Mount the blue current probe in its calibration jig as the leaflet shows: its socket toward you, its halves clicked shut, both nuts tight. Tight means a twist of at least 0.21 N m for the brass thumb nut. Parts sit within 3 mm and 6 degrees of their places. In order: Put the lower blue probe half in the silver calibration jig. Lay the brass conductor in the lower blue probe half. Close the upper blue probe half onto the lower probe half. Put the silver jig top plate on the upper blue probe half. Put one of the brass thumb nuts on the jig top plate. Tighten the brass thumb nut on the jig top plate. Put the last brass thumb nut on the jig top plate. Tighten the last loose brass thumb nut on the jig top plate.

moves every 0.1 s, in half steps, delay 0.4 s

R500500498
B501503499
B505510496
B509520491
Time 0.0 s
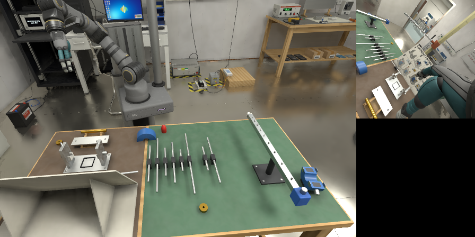C537 R397571430498600500532501405081t513490603i518589604m503589605e395564520

B514530486
B518539482
B522547479
B526554476
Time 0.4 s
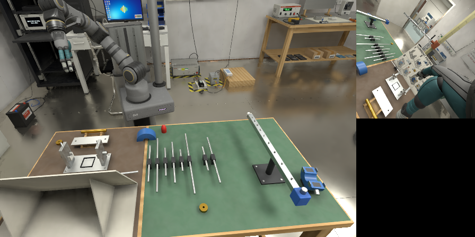C537 R400571430499600500531501405081t513490603i518589604m503589605e400564520

B528559473
B530561472
B530563471
B530562471
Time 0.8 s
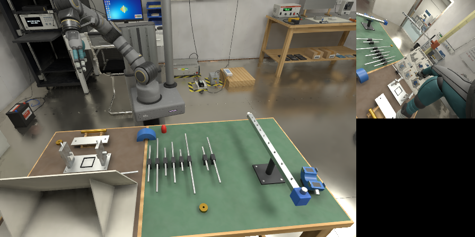C537 R413571430498600500526501404081t513490603i518589604m503589605e414564520

B529560472
B527556475
B524551477
B520544480
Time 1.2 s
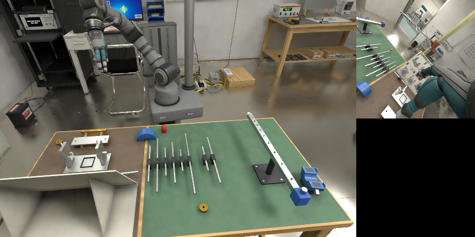C537 R434571428498600501518501402081t513490603i518589604m503589605e441564518

B516535484
B512526488
B507516493
hold
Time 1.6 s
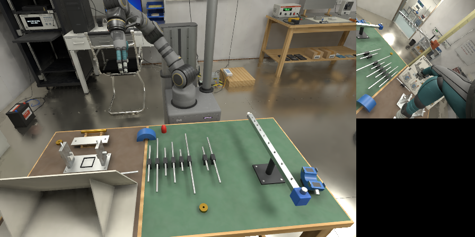C537 R452571425498600501511501401081t513490603i518589604m503589605e467564514

hold
hold
hold
hold
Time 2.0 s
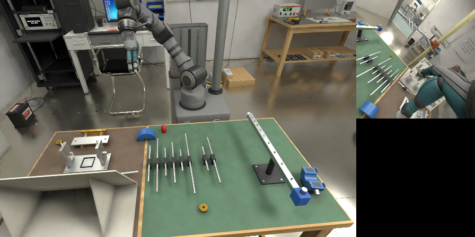C537 R460571423498600501508501400081t513490603i518589604m503589605e479564511

hold
R515504495500496500500
R533512491500492502500t500501500
R563520485499486504500i500499500m500499500
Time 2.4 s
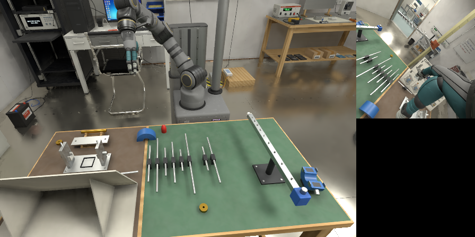C537 R459571423498600501508501400081t513490603i518589604m503589605e480564511

R586528482499480506500m500498500
R605530480499476506500
R613534478499474506500t500501501i500499501m500498500e498506510
R620536477497472505500
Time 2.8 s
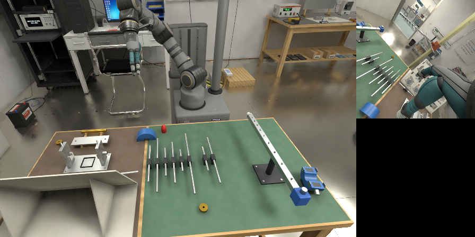C537 R463572422498600500511501401081t513490603i518589604m503589605e480564512

R622538476497472505500t500502501i500498501m500498500
R622538476497472505500
R622538476497472505500t500502500i500498500m500498500
R622538476495472505500t500504501i500496501m500498500e499490475
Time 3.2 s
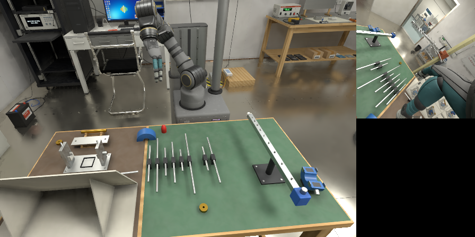C537 R484579418493600498528500404081t513491604i518587605m503587605e480565514

R622540476495472505500t500502500i500499500e501486467
R621540473495472505500e505482460
R618538475495472505500
R618538477495472505500t500504501i500497500m500498500
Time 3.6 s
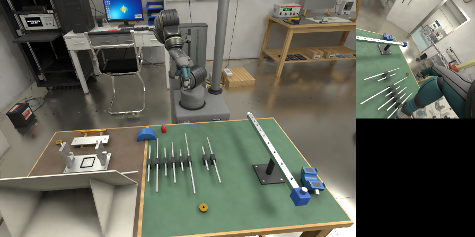C537 R504585415490599495542500409079t513494604i518585605m503585605e481563513

R618538477495472503500t500501500i500498500
R615538472495472503500t500504500
R611538463493472503500t500500499i500499500m500498500
R605538452493472503500t500504500i500497500m500497500
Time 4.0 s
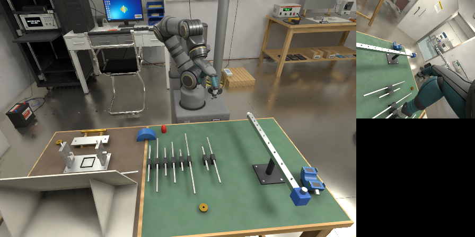C537 R526592410487599490558499418076t513495604i518584605m503584605e482560506

R602538439493472503500t500499500i500499500m500498500
R601540432493472503500
R599542432493474503500t499500500e601480432
R585538441493476503500t500501500i500499500m500499500e613486453
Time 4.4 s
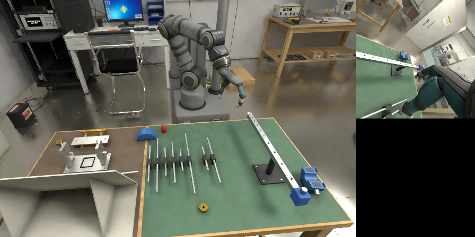C537 R549600404486598484573499431070t513499604i518581606m503581605e492553493

R566528451491480502500t500501500e638494486
R555518455490484500500i500501500e655506504
R563518448490482500500t500501500i500501500e654524491
R579530438492478500500t500506500i500497500m500498500e634542458
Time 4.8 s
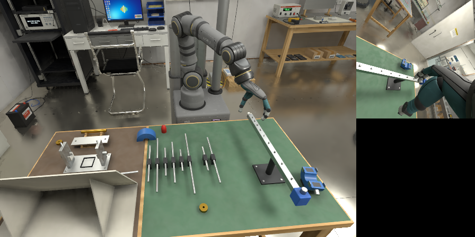C537 R565607394487597480582499443069t513499605i518581606m503580605e505549483

R591540430492474500500t500501500i500498500e610552436
R598540429492472500500t500504500i500498500m500498500
R598538429492472500500t500511500i500494500m500495500
R600538430492472500500t500501500i500501500m500499500
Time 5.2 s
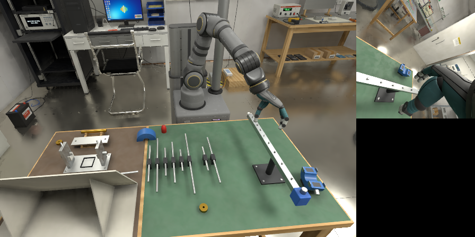C537 R579612384488596473589498455066t513501605i518580606m504579605e538552479

R598540429492472498500t500505500i500496500m500497500
R595544433492472498500t500495500i500500499m500499500
R580550444492478498500i500499500m499500500
R558558460492482498500i500501500m500501500
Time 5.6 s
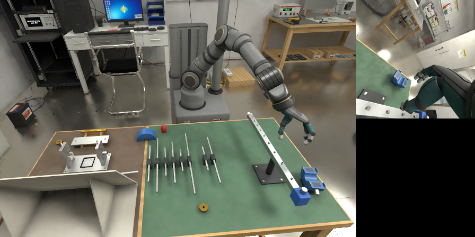C537 R598620370492594468596498471055t513508605i518575606m504575605e552564465

R536554477
R517544489497494497500
R505528497
hold
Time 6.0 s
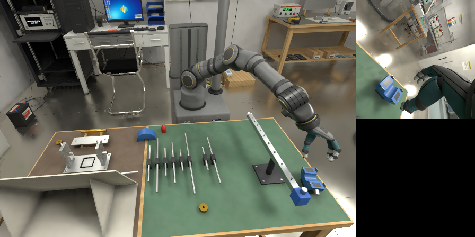C537 R612628361497593464599497484058t513505605i518575605m503575605e557576453

R498502502
hold
hold
hold
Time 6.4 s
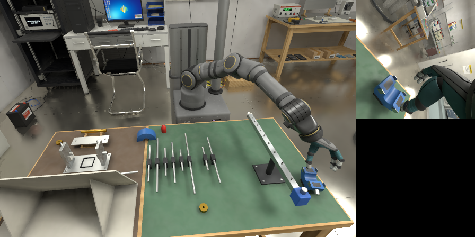C537 R615636358499593463599496487059t513504605i518576606m504576605e558583448

hold
hold
R496498499
R496496499
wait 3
R496508499
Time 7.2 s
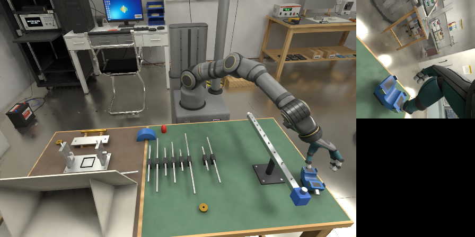C537 R615636359499593462599496487059t513504605i518576606m504576605e558583448

R494520499500502500500t500501500i500498500m500498500e508508502
R492538498t500502500m500499500
R492550498500502500500t500510500i500494500m500496500
R492558498t500502500i500497500m500497500
R492558498500502500500t500505500i500496500m500497500
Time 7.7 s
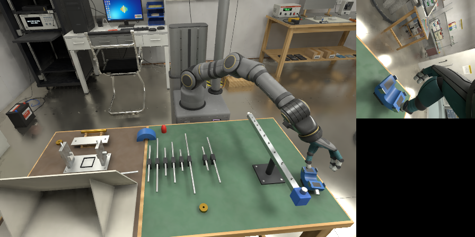C537 R615636359499593462599496487059t513504605i518576606m504576605e558583448

R496554501t500498500i500501500m500499500
R498546502i500501500
R500532502
R498520502
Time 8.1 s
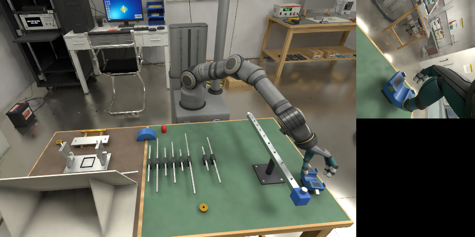C537 R614644358498593462599496486050t513509605i518571606m504572605e559585448

hold
R498502500
hold
Rt500501500i500498500m500497500
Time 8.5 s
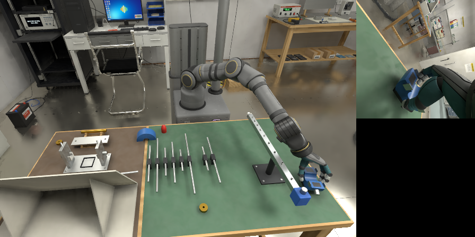C537 R614654358498593463599496486051t513508605i518572606m504572605e560587447

Rt500506500i500492500m500492500
Rt500510500i500489500m500488500
Ri500489500m500488500
Rt500510500i500494500m500499500
Rt500505499i500497499m500499499
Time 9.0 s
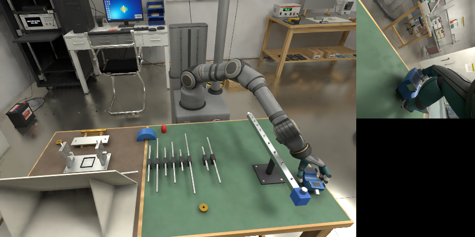C537 R614655358498593463599496486051t513508605i518571606m504571605e560588447

Rt501516497i500491498m500496498
Rt502524493i500484496m500490497
Rt502526492i499482495m500490497
Rt502528491i499480494m500488496
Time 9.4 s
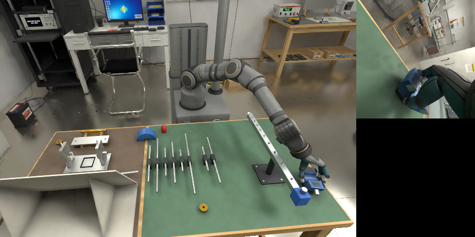C537 R614655359498593462599496486037t513514605i518563606m504563606e560588447

Rm500488497
hold
Ri500481495
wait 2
R498486500
R498472500
R498448500
R498428502
R495410505500506500500e501468523
R489402512500514500500e502458535
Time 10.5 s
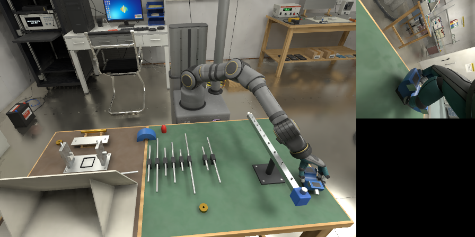C537 R614655358498593463599496486034t513515605i518562605m503562605e560588447

R480396524500524500500e504444554
R472396535500534500500
R467394540500540500500
R464396541500544500500
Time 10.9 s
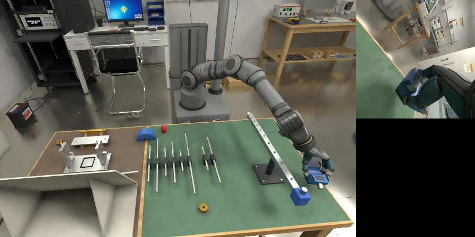C537 R613642359497593463599496484034t513515605i518562605m503562605e559582451

R462398543500544500500
R458406542500546500500e504468575
R444428533500546500500e506478567
R427456523500546500500e504486558
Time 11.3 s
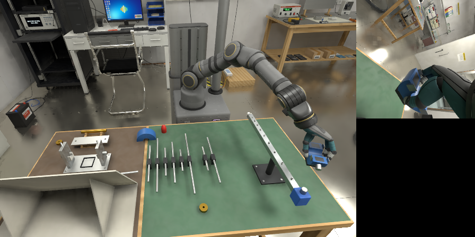C537 R608623365490593464593496463034t513515605i518561605m503562605e559570463

R409486513500544502500e502490548
R398506508500544502500e503494542
R390516504500544502500e507498534
R387520502500544500500e510504527
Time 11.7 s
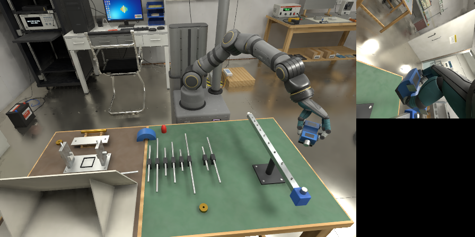C537 R601609371482593468581496442034t513515605i518561605m503562605e559566473

R387520502500546500500e514510520
R389520502500546502500
R389520502500546502500
R387520500500544502500
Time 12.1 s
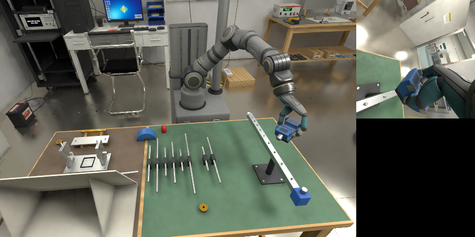C537 R583609373474593474562496422034t513515605i518561605m503562605e559564481

R387520500502544502500
R387520500502544500500
R389518502500544500500e523528479
R387518504500544502500e522528474
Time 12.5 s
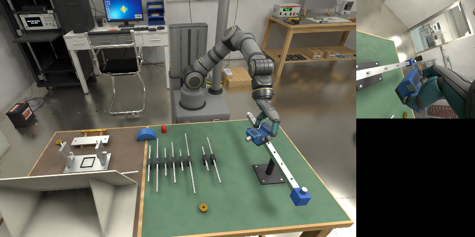C537 R563613374467593482537495407034t513515605i518561605m503562605e562566484

R388518506500544502500e519528469
R388522506500544500500
R386522506500544500500
R387522504500544500500
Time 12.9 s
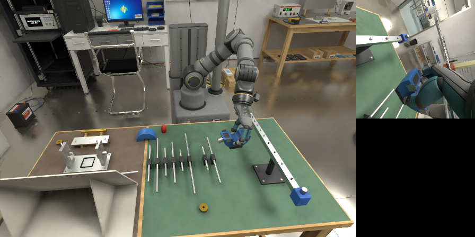C537 R540618375464593493507496400034t513515605i518561605m503562605e566571481

R385520503500544500500
R384520505500544500500
R385520503500544502500e491534430
R389520502500544502500e486540425
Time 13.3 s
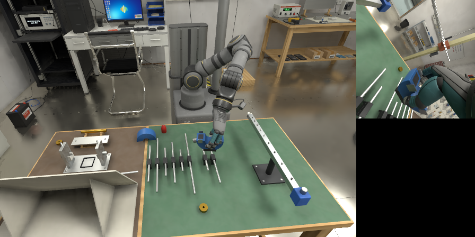C537 R522622376463593503483496402034t513515605i518561605m503562605e567573475

R393520501500542502500
R402520501500540500500
R422516501500532500500
R445508500500522500500
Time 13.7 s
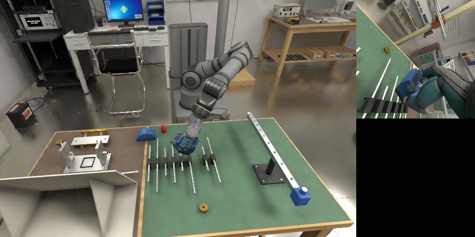C537 R501626377465593513456496410034t513515605i518561605m503562605e566578464

R471500502
R487498501
hold
hold
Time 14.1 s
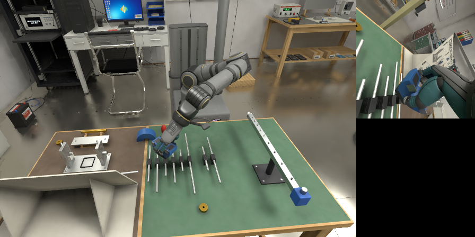C537 R482631378470593522433496426034t513515605i518561605m503562605e560585450

Rt500528491m501488496
hold
hold
hold
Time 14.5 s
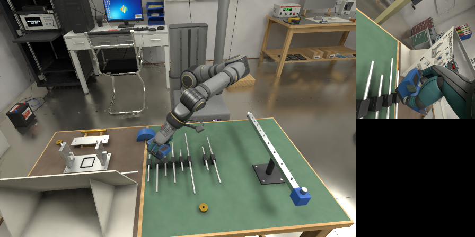C537 R479631378470593523431496427034t513515605i518561605m503562605e560585449

hold
R500498500
Rt503528492
hold
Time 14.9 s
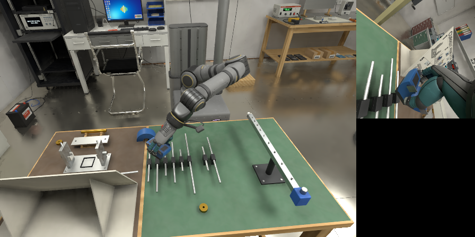C537 R479631378470593523431496427034t512515604i518561605m504562605e560585449

hold
B500499500
B499491500
B497476500
B494461500
B493451501
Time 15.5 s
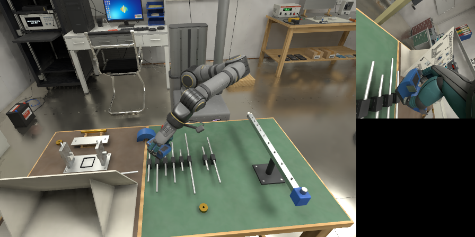C537 R479631378470593523431496427034t513515605i518561605m504562605e560585449

B493448501
B494453501
B495465500
B497481500
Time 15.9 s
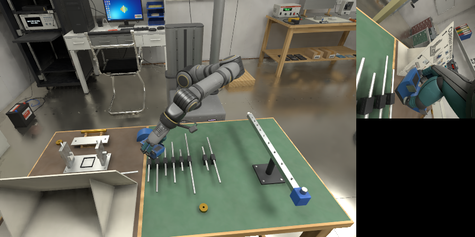C537 R468631379470593523431496427034t513515605i518561605m504562605e545585450

hold
hold
hold
hold
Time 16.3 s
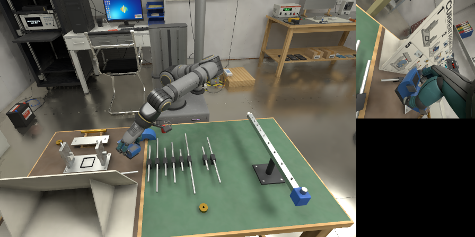C537 R450631380471593523432496427034t513515605i518561605m504562605e531585451

R485490501500506500500
R471482502500512500500
R446468502500524500500
R425456504500532500500
